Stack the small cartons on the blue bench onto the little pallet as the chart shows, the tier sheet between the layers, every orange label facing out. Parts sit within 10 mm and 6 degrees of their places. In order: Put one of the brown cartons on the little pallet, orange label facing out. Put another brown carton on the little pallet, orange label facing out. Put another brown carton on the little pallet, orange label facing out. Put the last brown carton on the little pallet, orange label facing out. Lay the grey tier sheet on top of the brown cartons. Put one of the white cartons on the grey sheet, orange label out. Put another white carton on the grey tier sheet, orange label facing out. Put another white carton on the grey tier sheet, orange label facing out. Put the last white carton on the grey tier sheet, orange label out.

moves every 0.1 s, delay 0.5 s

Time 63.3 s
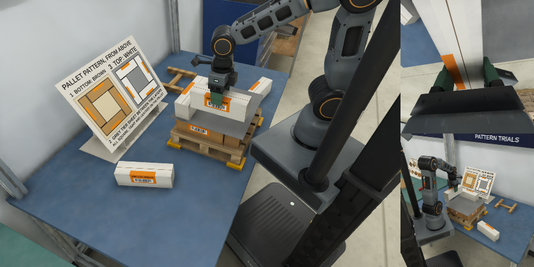C544 R516629426500600500540500592057e591540416

R499511502
R500508501500500500520
R500505501
hold
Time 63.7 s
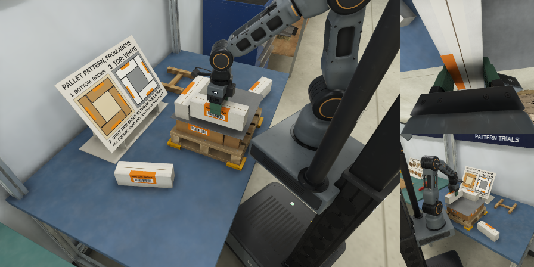C544 R515639426500600500540500592057e584541417

hold
hold
hold
hold
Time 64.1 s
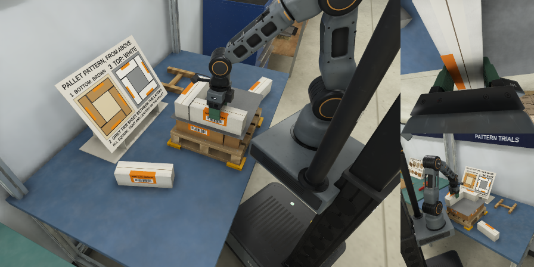C544 R515645427500600500540500592057e581542418

hold
R498481499
R492465496
R478469487
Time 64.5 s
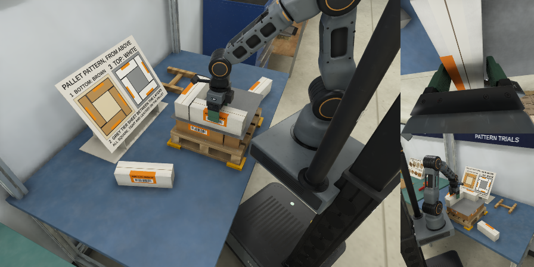C544 R515646427500600500540500592076e580542418

R462484479500500499505
R454499474
R454508474500499500500
R455514474500496501500
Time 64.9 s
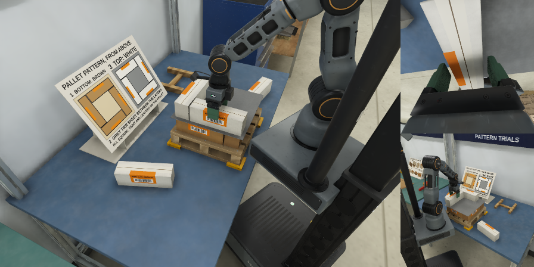C544 R514643427500600500540500592077e582542418

R455518475500492501500
R456522476500491500500
R458525476499490500500
R459528476499490501500
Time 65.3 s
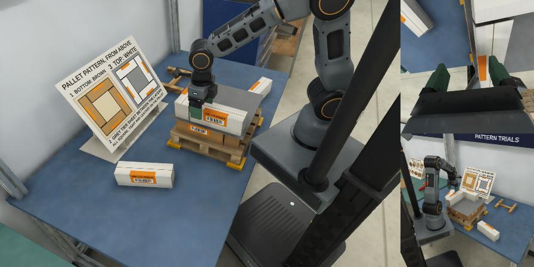C544 R498635417501600500540500592082e575544416

R459529477500490501500
R461531478500490501500
R463533479500490501500
R466534482500491501500
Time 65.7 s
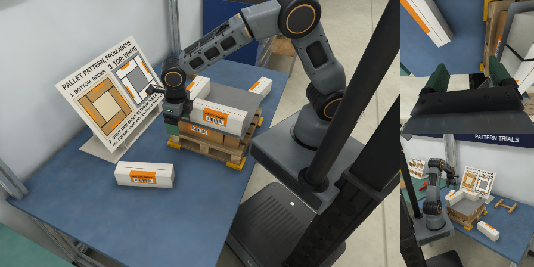C544 R479643406501600500530499596082e557553412

R471532484499493501500
R478527488499495501500
R485521492
R492512496
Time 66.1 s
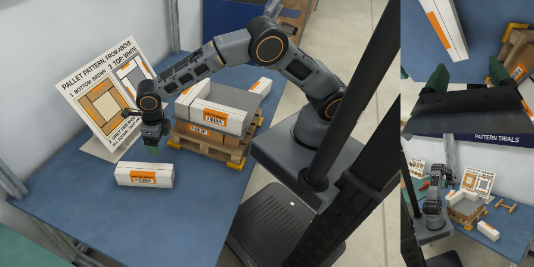C544 R462656395501600500515500599082e540569407

hold
hold
hold
R500512500
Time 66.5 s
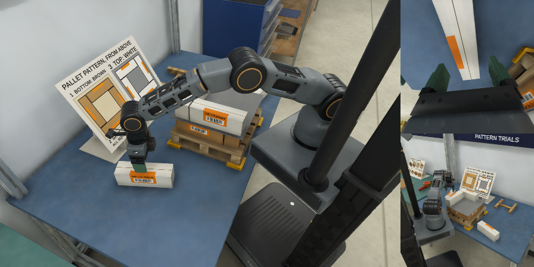C544 R451669389501600500505500600082e530587403

R500523500
R500527500
R500525500500500500488
R500522500
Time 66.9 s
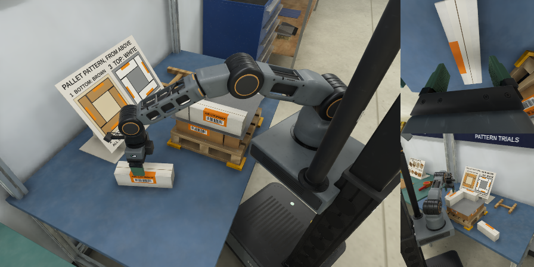C544 R450671388500600500505500600082e528591403

R500517500
R500509500
hold
hold
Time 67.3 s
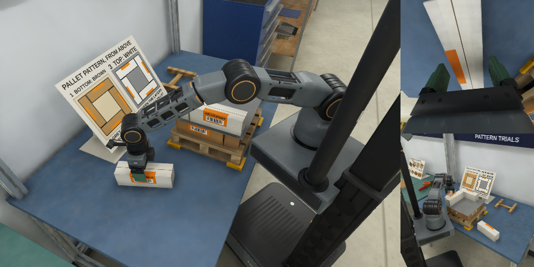C544 R450680388500600500505500600082e527596402

R500500500500500500477
hold
hold
hold
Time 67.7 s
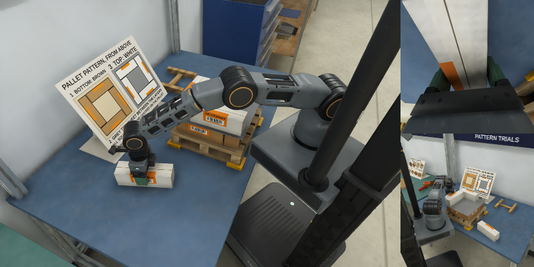C544 R450686388500600500505500600070e526600402

hold
hold
R501484500
R501467501501499500500
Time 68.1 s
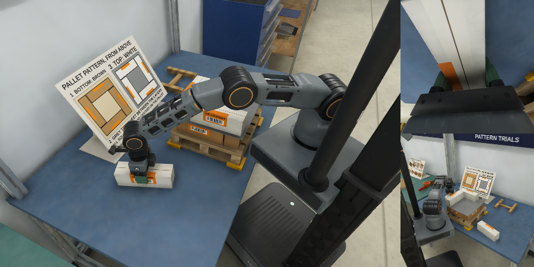C544 R450686388500600500505500600057e526601402

R502453502500497500500
R505448503500494500500
R508446505500490500500
R512446507500488500500
R517448511500486500500
R522451514500486500500
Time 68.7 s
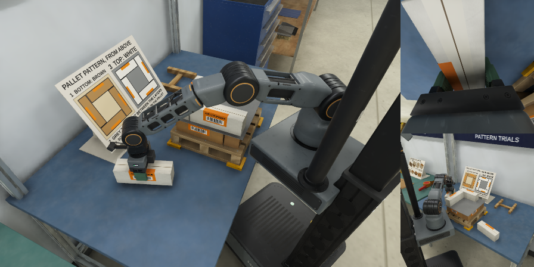C544 R450679388500600500505500600056e527596402

R528455517500486499500
R532459520500485499500
R536465523500485500500
R540470525500485500500
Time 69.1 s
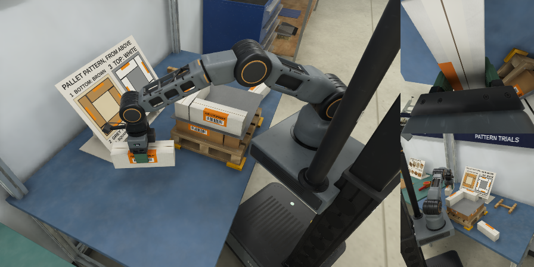C544 R453659390500600500493500600056e533580404

R542474526500485499500
R543478527500485499500
R545483528500486499500
R546487529501486499500
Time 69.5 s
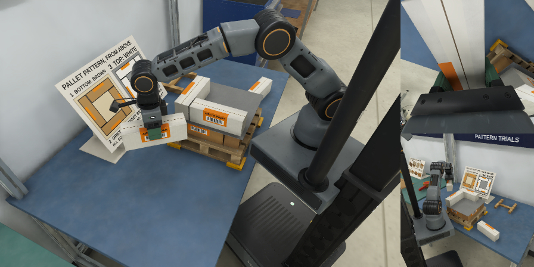C544 R463639396500600500472500596056e546563408

R546489529501485500500
R547491529500485500500
R547494529500485499500
R547497529500485499500
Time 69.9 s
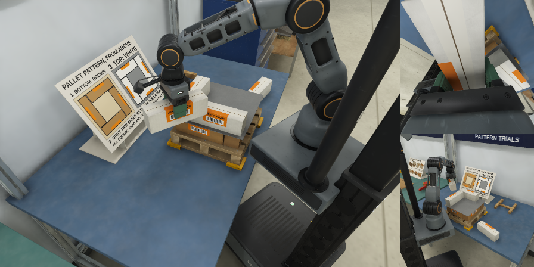C544 R482626409499600500448500586056e563549414

R547500529500485499500
R547502530500486499500
R547504529501486500500
R546507528501487500500
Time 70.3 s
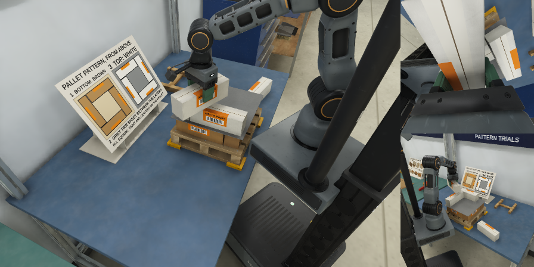C544 R499621421499600500433499574056e582542417

R543510527500490499500
R537512524500493499500
R529512519
R521511513
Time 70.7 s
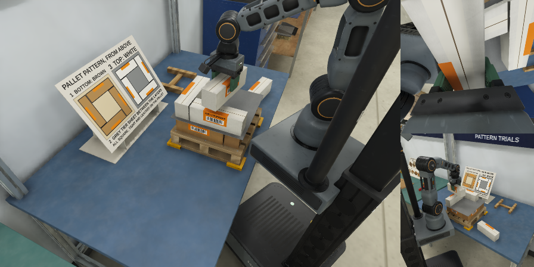C544 R520621434500600499418500557056e599539416

R511506507501499500500
hold
hold
R500500500
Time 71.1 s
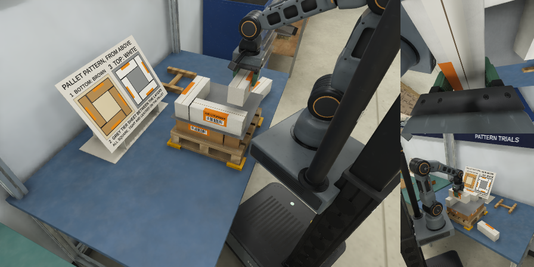C544 R539624447500600499409500542056e608540411

R500502501
R500509501
R499518500500501500500
R499524499
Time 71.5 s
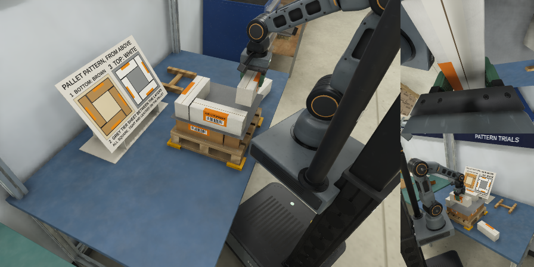C544 R546628451500600500408499540056e610540409

R499525499
R498523500
R498521500
R498518499
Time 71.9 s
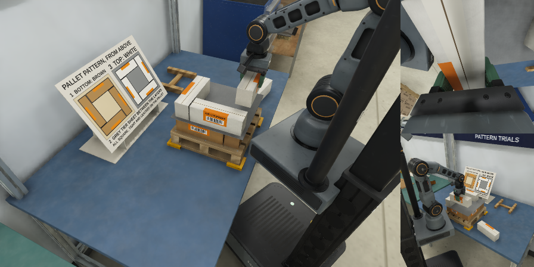C544 R546630452500600500408499540056e608540410

R498515499
R499511499
R499508499500500500520
R500504499
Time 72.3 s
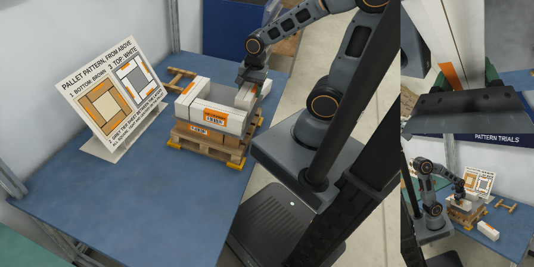C544 R545641451500600500409500540056e602539415

R500502500
hold
hold
hold
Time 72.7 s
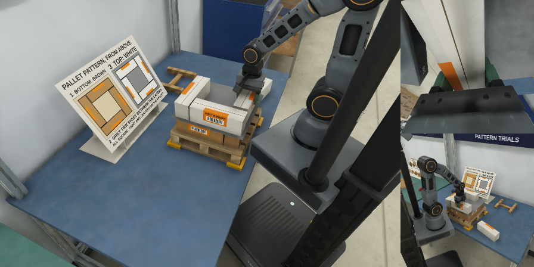C544 R544648451500600500409500540056e596539418

hold
R500499500
hold
hold
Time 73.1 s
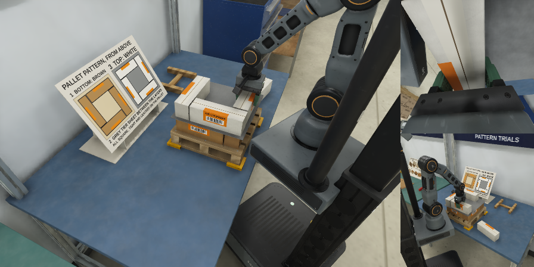C544 R544649451500600500409500540063e595539419

hold
R500482500
R502465502
R510460509500501500500
R517465518499502500506
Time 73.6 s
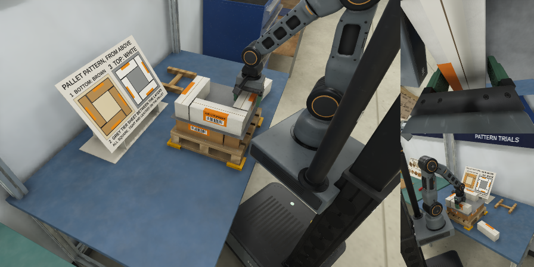C544 R544649451500600500409500540076e595539419

R524479528499503499500
R528493536500503499500
R528505540500503499500
R526513542500504500500
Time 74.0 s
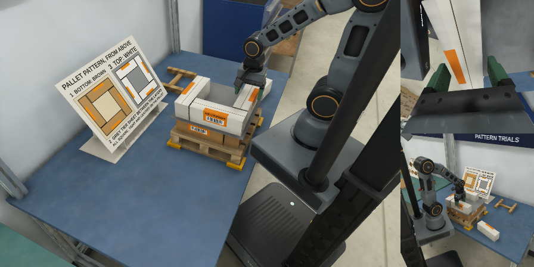C544 R545639452499600501409499541076e601539415

R523518542500504500500
R520521541501503499500
R517525541501503499500
R515527541501504500500
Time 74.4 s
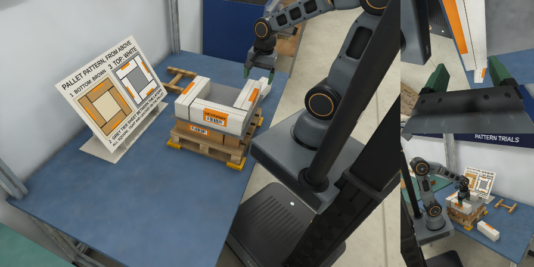C544 R555632465500600500410500544082e606539410

R513530540501504500500
R511531539501503499500
R508533538500503499500
R506534536500504500500
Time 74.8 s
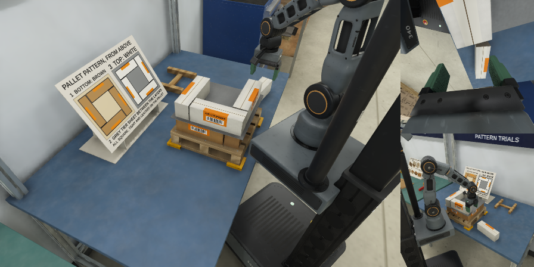C544 R564639481499600499413500549082e598539421

R504533532501503500500
R501530527501502500500
R500525522
R499520516
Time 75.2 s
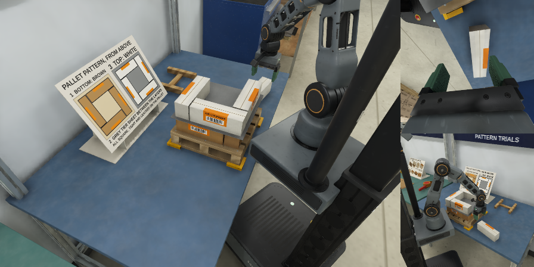C544 R569652499500600500415500553082e592544441

R499511508
hold
hold
R501512500
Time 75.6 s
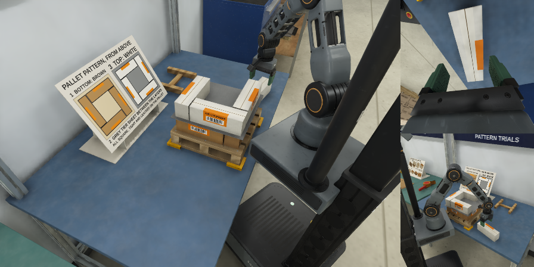C544 R570667514500600499418500557082e588553458

R501524501500501500500
R501528502
R501525501500500500488
R500521500
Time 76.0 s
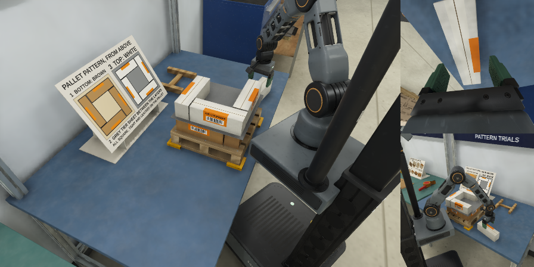C544 R570671517500600500418500557082e587557463

R500517500
R500510500
hold
hold
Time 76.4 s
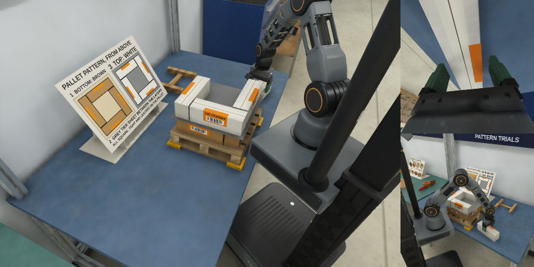C544 R570680517500600500418500558082e585562468

R500500499500500500477
hold
hold
hold
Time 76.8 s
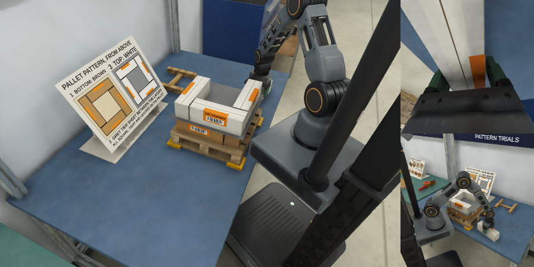C544 R570686517500600500418500557072e584566472

hold
hold
R500485500500501500500
R500469500500502500500
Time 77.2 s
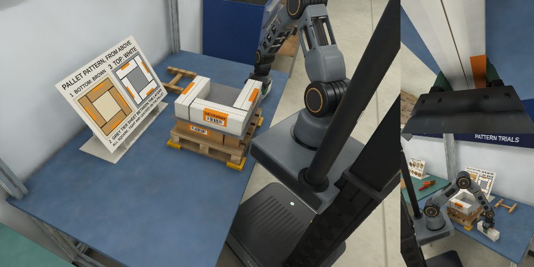C544 R570687517500600500418500557057e584566472

R499456499501507500500
R497450498500514500500
R494448497500519500500
R492448495500523500500
R488449492499524500500
R484451490499524500500
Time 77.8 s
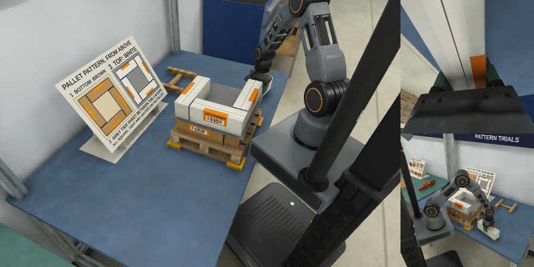C544 R570680517500600500419500559057e585562468

R479454487500525499500
R474457484500525500500
R469463480500524500500
R465469477500524500500
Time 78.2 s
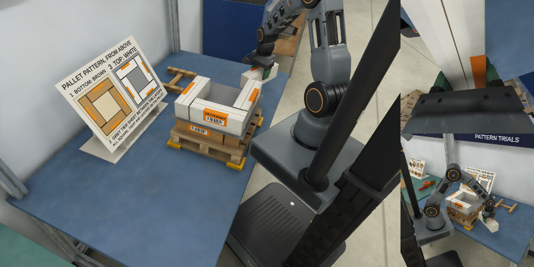C544 R568658516500600501438499579057e588551455

R461476475499525500500
R459482473499525500500
R457489472500524500500
R456494472500523501500
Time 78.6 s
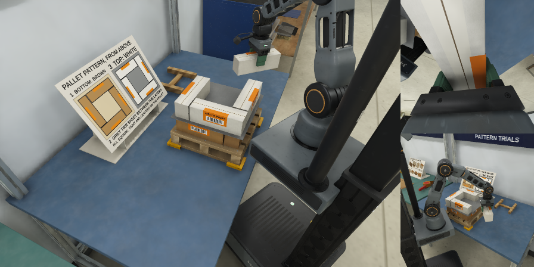C544 R561640511500600501467500594057e589545442

R459500474500519501500
R464505477500514501500
R472507482500508501500
R480508487500504500500
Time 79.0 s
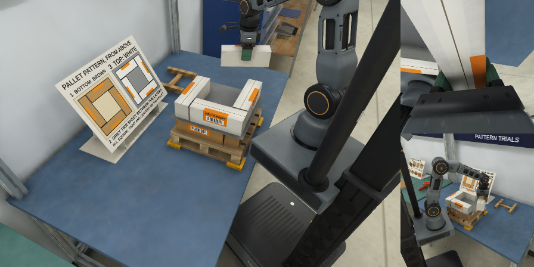C544 R543627498501600500509500600057e588543434

R489505493
hold
hold
hold
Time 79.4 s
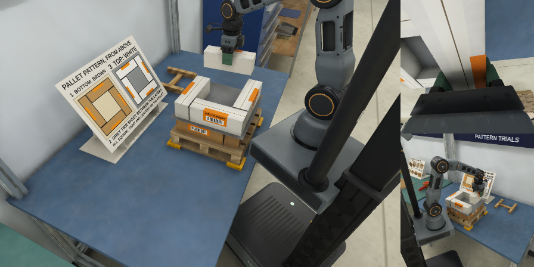C544 R528626488500600500535499594057e583543432

R501509499500501500500
R501519498
R501525498500501500500
R501526498
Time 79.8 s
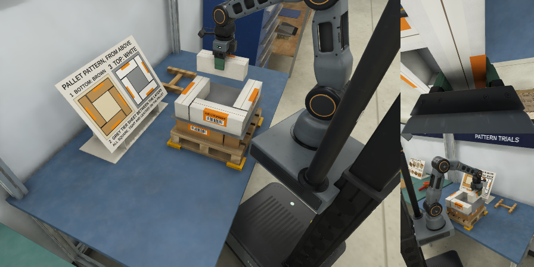C544 R521628483500600500540500592057e580544433

R501524498500501500500
R501521498
R501518498
R501514498
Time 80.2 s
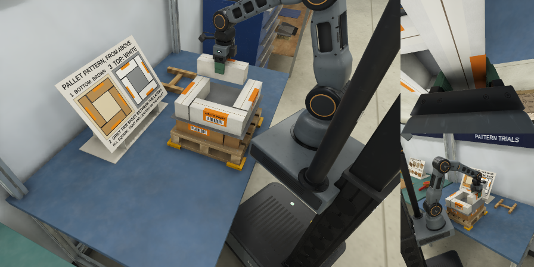C544 R521634482500600500541500591057e579545434

R501511498
R501509499500500500519
R501505499
hold
